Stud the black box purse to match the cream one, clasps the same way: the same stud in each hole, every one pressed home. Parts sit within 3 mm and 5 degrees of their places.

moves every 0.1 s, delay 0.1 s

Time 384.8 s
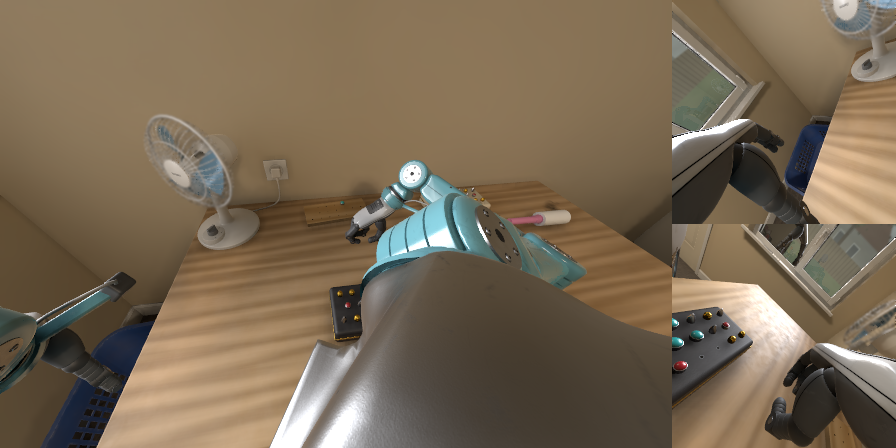C542 R519614359494600499401493485010t518529606i517565608m506543574e585578309 L416583272500600500593500463096t515512623i521394624m504394625e415564200 E432542

R507503548501519499500
R506502548501519500500
R505501548501519500500
R505501548500519499500
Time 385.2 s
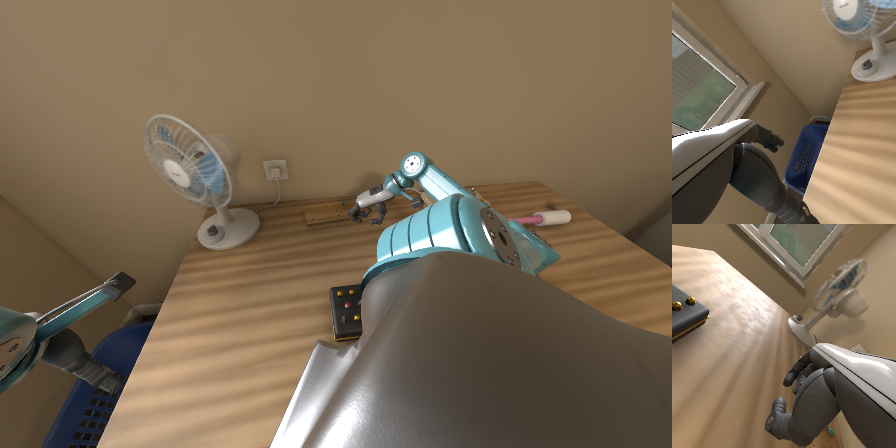C542 R522615380494600500401494513010t517529606i517565608m506543574e581577317 L416583272500600500593500463096t515512623i521394624m504394625e415564200 E432542

R506503547500519499500e490491521
R506509546501519499500
R507514545501519499500
R506520541501519500500
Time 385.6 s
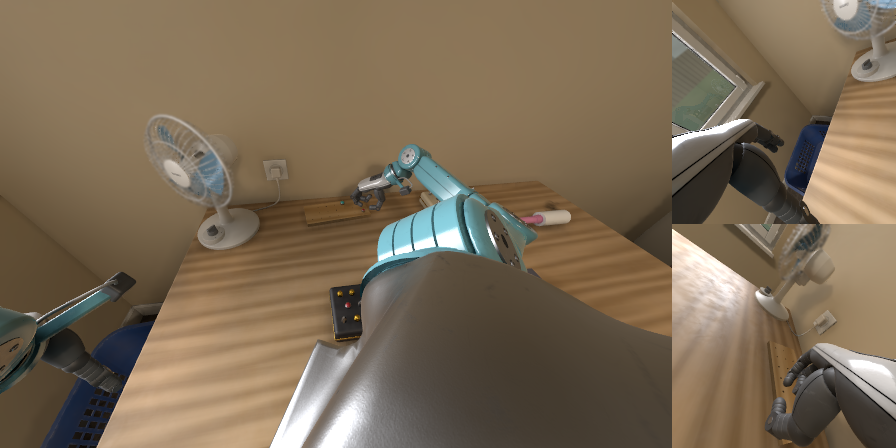C542 R525616399494600501408494540010t517529606i517565608m506543574e576574326 L416583272500600500593500463096t515512623i521394624m504394625e415564200 E432542

R504524535501519500500
R502524527501519499500
R501521521502519499500
R500518515501516499500
